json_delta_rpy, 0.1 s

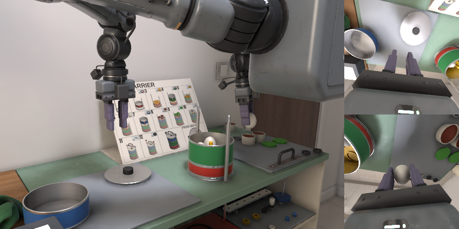R 310 -163 148, -14 -7 -99, 42 -91 0, 43. L 369 324 195, 0 0 -100, -1 -100 0, 28. Base. Camera -370 693 414, 78 -59 -23, -60 -80 1

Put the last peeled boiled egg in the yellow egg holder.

{"right": {"position": {"x": -10.0, "y": 16.3, "z": 2.0}, "rotation": {"roll": 0.1, "pitch": 0.1, "yaw": 1.4}, "grip": 0.42}}
